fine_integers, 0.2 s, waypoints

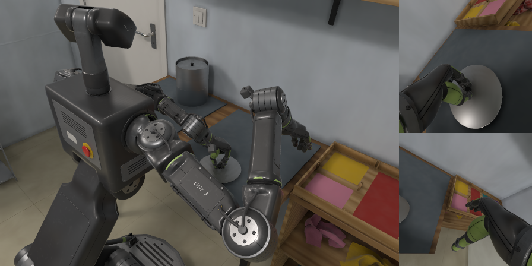R 311 -428 1070, 0 0 -100, 96 -29 0, 96, tips 15 -12 123, 21 106 124, 4 106 125, -13 107 122, -28 104 102. L 363 -180 832, 1 -1 -100, -92 38 -1, 8, tips 15 -32 125, 25 -56 127, 6 -55 126, -10 -40 66, -21 -39 59. Base. Camera -352 -688 1611, 61 53 -59, 66 -75 2
31099,-42846,106954,-25247,-18643,-19,9600,1497,-1196,12309,2110,10565,12424,396,10618,12530,-1254,10668,12163,-2814,10436,10223,36285,-17966,83157,-17447,26072,-185,849,1520,-3216,12489,2460,-5591,12709,630,-5539,12616,-994,-4021,6604,-2147,-3881,5944,0,0,0

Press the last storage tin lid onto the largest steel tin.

31084,-42850,106979,-25248,-18641,-25,9600,1493,-1193,12310,2112,10562,12425,393,10616,12531,-1256,10666,12164,-2816,10434,10224,36032,-17896,83125,-17413,26133,4,0,1720,-5216,11889,2241,-4621,12252,534,-4774,12146,-992,-4026,6130,-2047,-4036,5473,-17,62,5
